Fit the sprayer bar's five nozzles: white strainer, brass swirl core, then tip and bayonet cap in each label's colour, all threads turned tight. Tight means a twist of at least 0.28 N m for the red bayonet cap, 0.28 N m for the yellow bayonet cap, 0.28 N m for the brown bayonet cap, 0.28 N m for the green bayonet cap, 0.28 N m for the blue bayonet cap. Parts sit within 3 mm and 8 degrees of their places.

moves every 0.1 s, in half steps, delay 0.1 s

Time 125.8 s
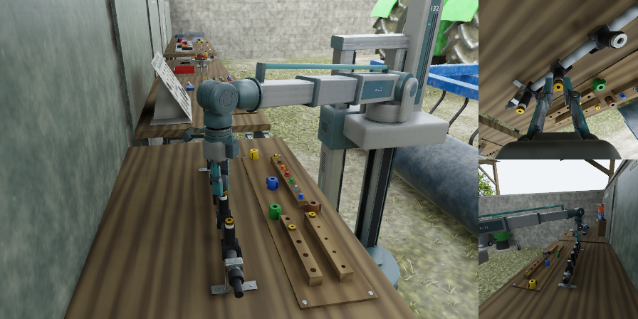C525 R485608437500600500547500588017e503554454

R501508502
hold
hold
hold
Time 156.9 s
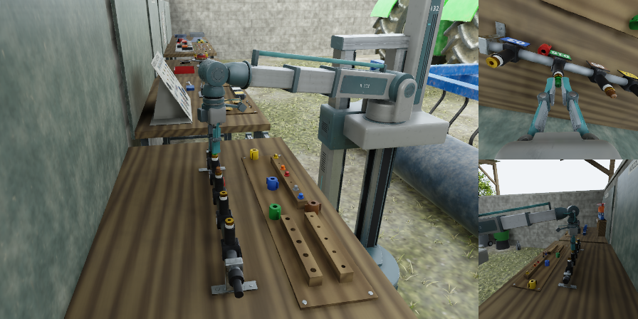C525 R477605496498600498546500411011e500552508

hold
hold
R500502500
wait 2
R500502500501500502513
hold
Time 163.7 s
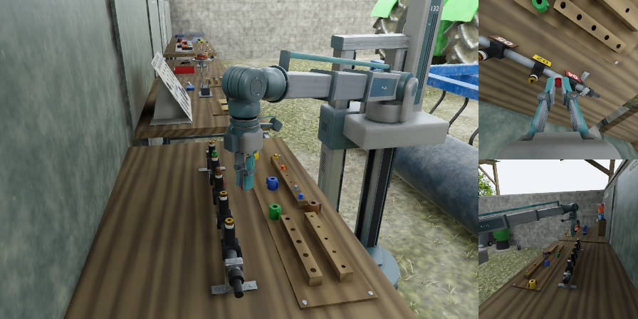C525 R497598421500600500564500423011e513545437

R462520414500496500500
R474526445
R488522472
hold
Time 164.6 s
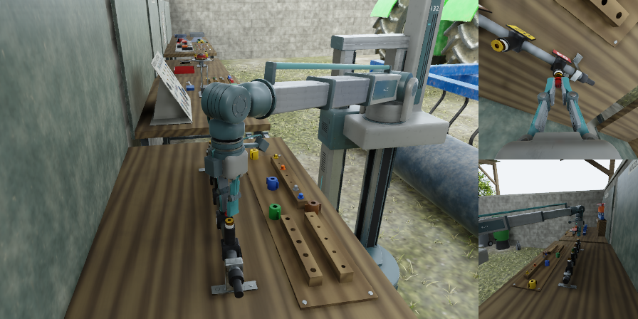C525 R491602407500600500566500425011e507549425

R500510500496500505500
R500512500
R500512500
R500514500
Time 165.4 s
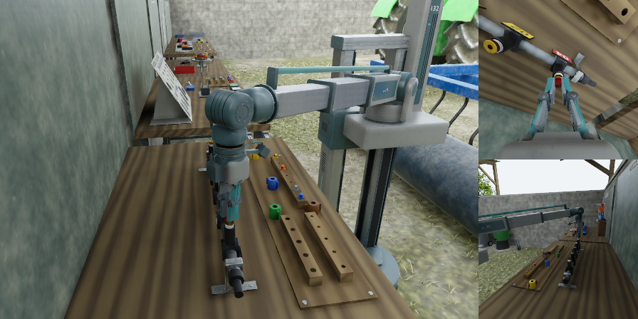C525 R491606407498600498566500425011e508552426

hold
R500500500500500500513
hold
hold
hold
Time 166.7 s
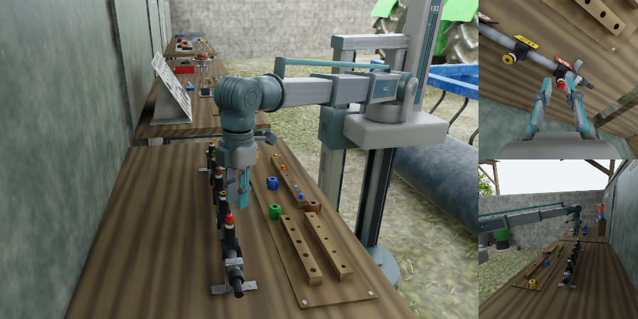C525 R498600416498600498566500425027e517546438

R586506611502502499500
R586512611
R585516612502502499500
R584520610502502499500
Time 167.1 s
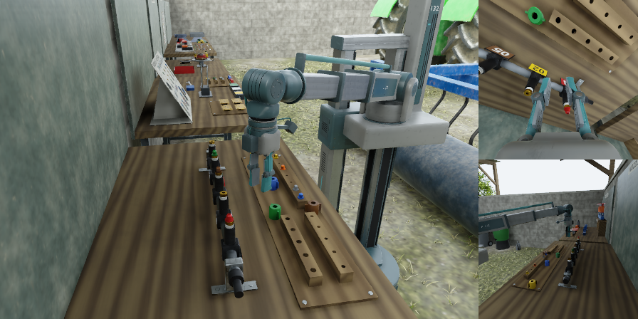C525 R512601434498600498565500424027e531548456

R584526610
R582532608503502498500
R581540607
R579550603
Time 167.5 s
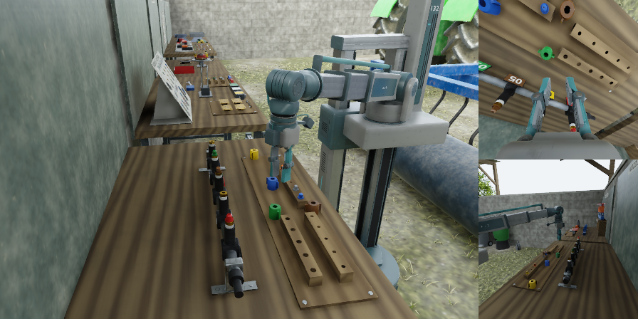C525 R526605452499600499565500424027e545553473

R577560597502502499500
R566572585
R555580569
R537580547
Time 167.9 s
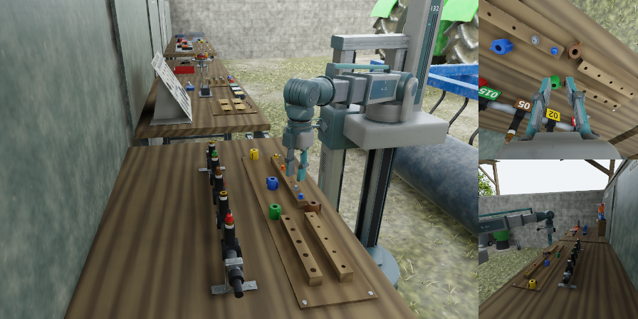C525 R538615468499600500564500423027e557563488

R521570527
R508548512
R502526503
hold
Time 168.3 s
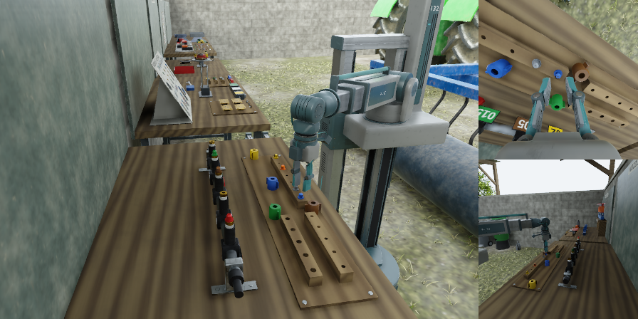C525 R542626473500600500564500423027e560571491

hold
hold
R500520500
R500536500
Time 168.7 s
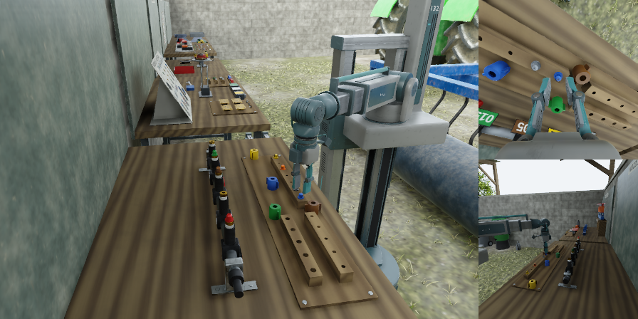C525 R542627473499600500564500423027e560571491

R500538500
R500524500
hold
hold
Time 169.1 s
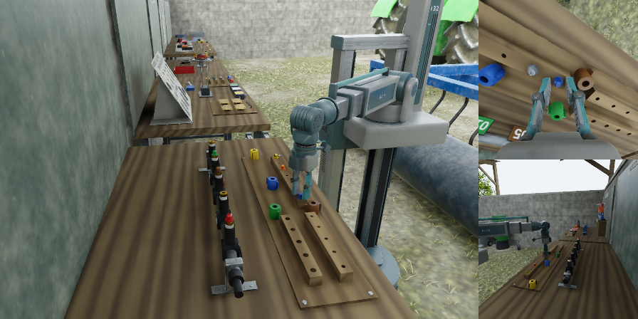C525 R542632473500600500564500423027e560575491

R500500500499500498481
hold
hold
hold
hold
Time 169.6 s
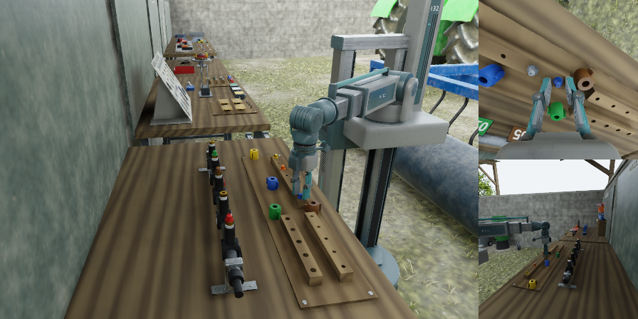C525 R542632473500600499564499423017e559575491

hold
R500496500
R500474500
R498446504500502500500
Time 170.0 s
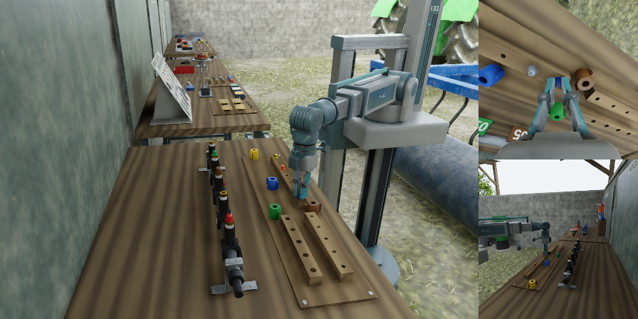C525 R542632473500600499564499423011e559575491

R483416514500506500500
R463398528502510499500
R439396545502512499500
R419406559500514500500
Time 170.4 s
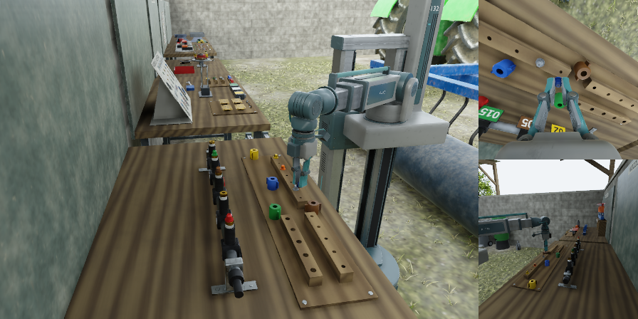C525 R539618476500600499561499421011e555562494

R404424572501516502500
R394438578501520502500
R387450583503520501500
R386458584500522500500
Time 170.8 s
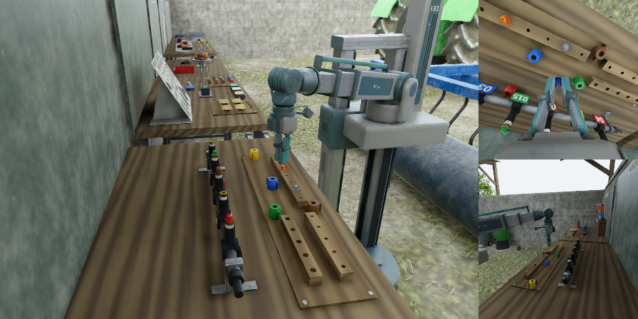C525 R523605487500600499553499415011e541552504

R384466585500522500500
R384472585501522502500
R382478586501522502500
R383484588501520502500
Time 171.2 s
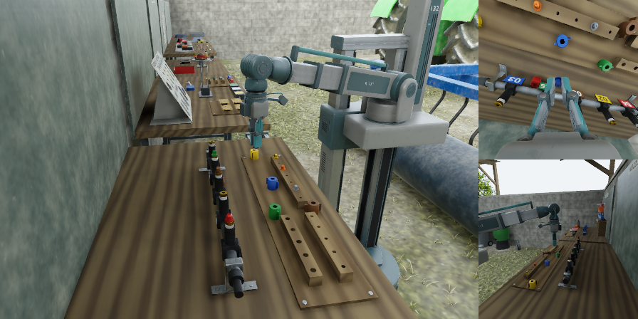C525 R504600501500600499542499409011e523547515

R383490588500520500500
R385496587500518500500
R389502582503516501500
R400510574501512502500
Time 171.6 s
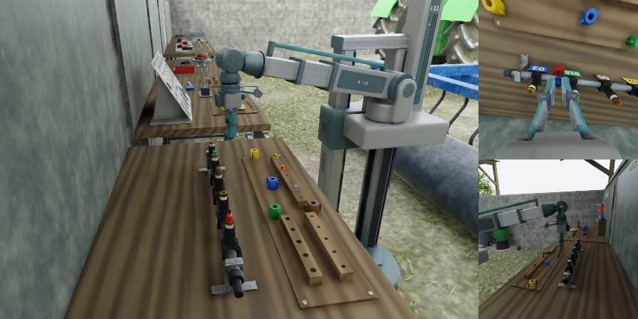C525 R485598516501600499532499405011e505546527

R424520555501508502500
R452528536
R475524517
hold
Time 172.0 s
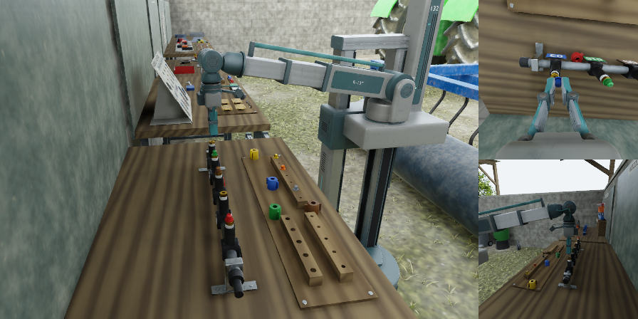C525 R473601525500600500527500404011e496549533

R498504501500502500500
R500500500
hold
hold
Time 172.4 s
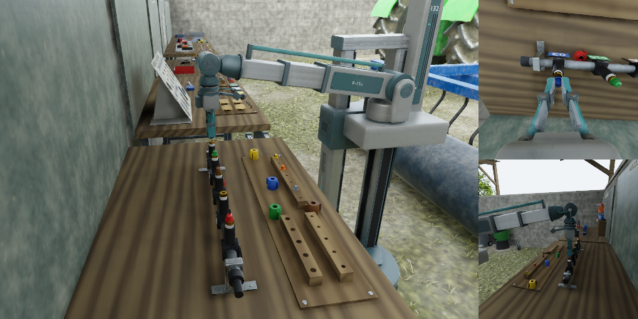C525 R472602525500600500526500404011e496550533

R500502500499500503500
R500506500499500506500
R501508502498500508500
R501510502
R503512501
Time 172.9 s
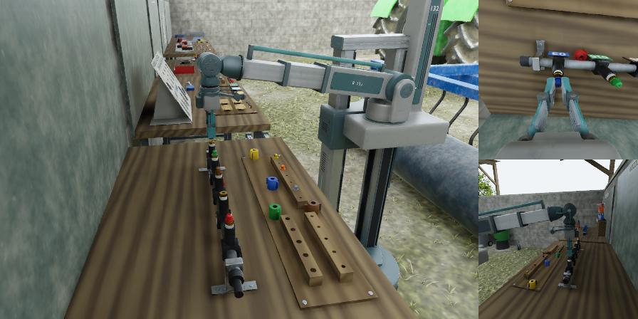C525 R472603525497600499526500404011e498551533

R500512500
R500512500
R500510500
R500508500
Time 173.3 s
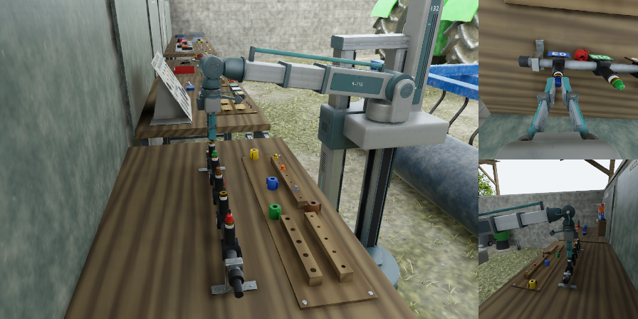C525 R472605525496600499526500404011e498552533

hold
hold
hold
R500500500500500500513
hold
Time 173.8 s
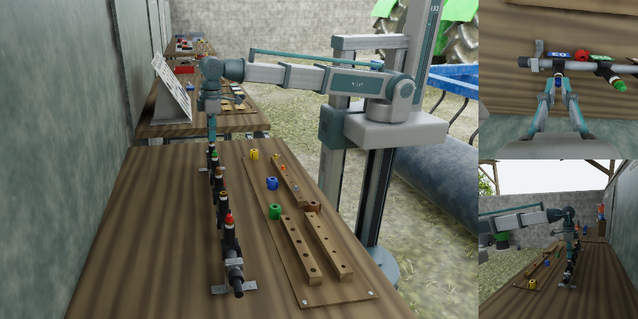C525 R472606525496600499526500404011e498553533

hold
hold
hold
hold
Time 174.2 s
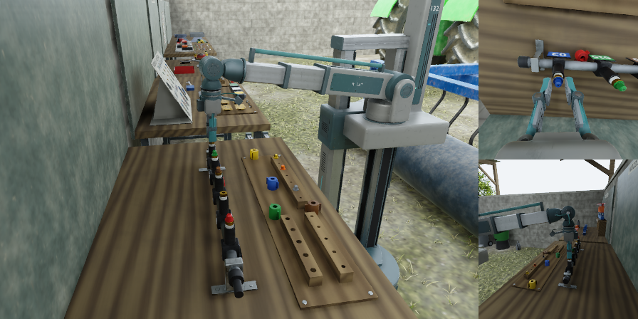C525 R472606525496600499526500404025e498553533

R503490501
R508472502
R528462509501498497500
R559464522
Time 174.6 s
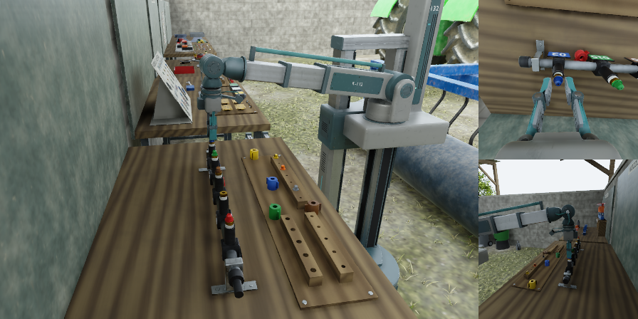C525 R474602526496600499527500404025e499550534

R590476535503498493500
R616490544503498491500
R629504549504496488500
R635514550504496488500
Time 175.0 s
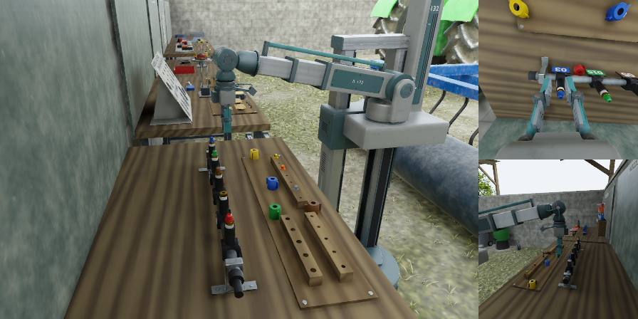C525 R490600532501600500528500404025e513548539

R635526550505494487500
R633536549504494485500
R628548548504496485500
R622560547504496485500
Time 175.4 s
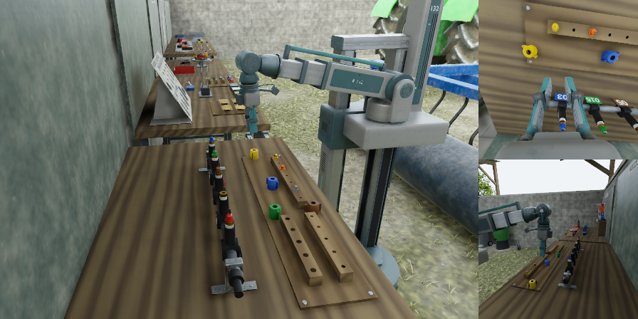C525 R513605540508600503531500405025e531553546

R608574540505496487500
R589588533505496489500
R562590523503498491500
R536582514
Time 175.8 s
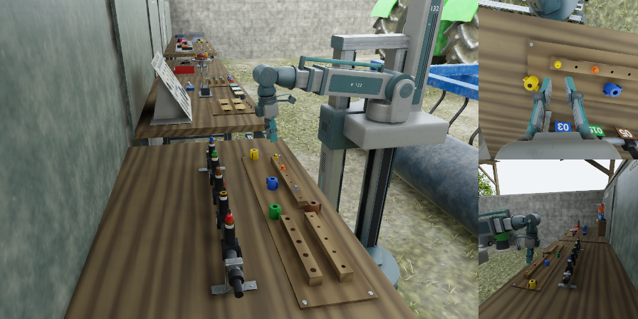C525 R529619546515599505533500406024e544565550

R517560507
hold
hold
R500502500
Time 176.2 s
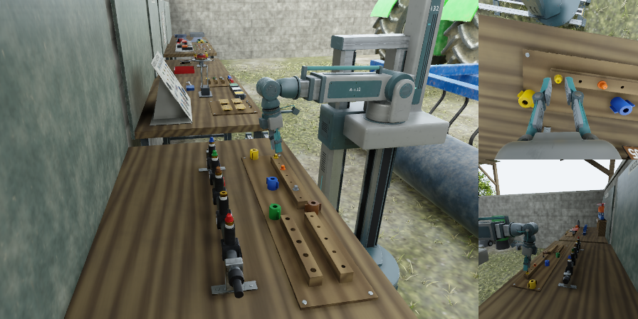C525 R531626547516598505533500406025e546571551

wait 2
R500512500500498500500
R500526500
R500532500
R500530500
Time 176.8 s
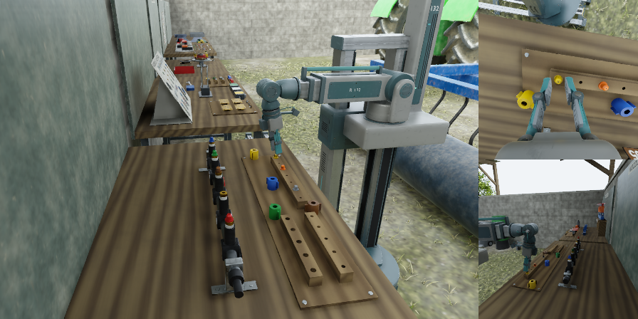C525 R531629547516598506534500406025e546574551

R498520501
R498512501
hold
R500502500
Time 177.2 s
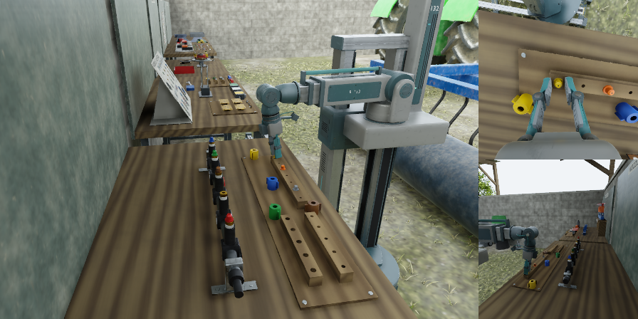C525 R531632547516598506534500406025e545576551

R500500500500500500484
hold
hold
hold
hold
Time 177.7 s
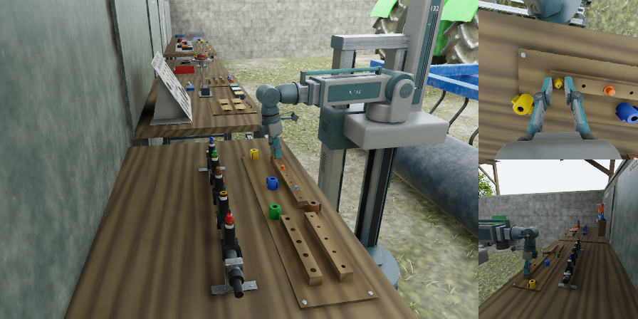C525 R531632547516598506534500406013e545576551

hold
R500496500
R502474499500500500497
R499448496500500500497
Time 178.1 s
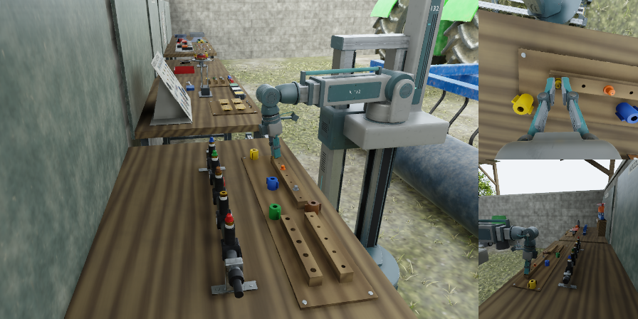C525 R531631547516598506534500406011e545575551

R492422478500498500497
R482408456500494500505
R472408427500492500500
R461418405500490500500
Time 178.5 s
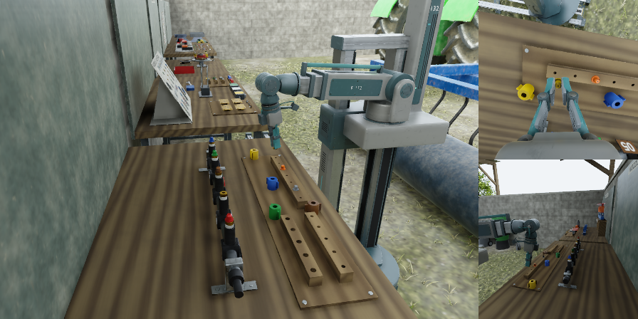C525 R528617542516599506536500407011e543564546

R455432390500488500500
R451444380500488500500
R449452374499486498500
R451460373499486498500
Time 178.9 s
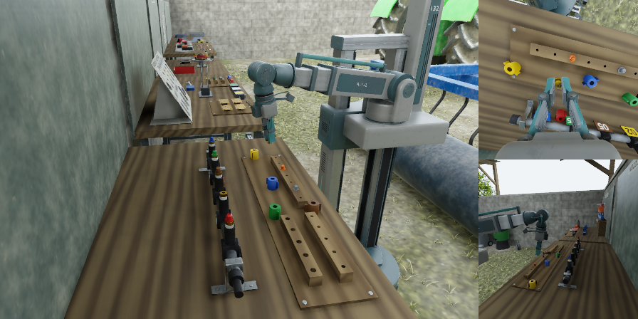C525 R521607523515598508542500409011e534555529

R450466372499484498500
R450472372500484500500
R449476370500484500500
R449478370498484501500
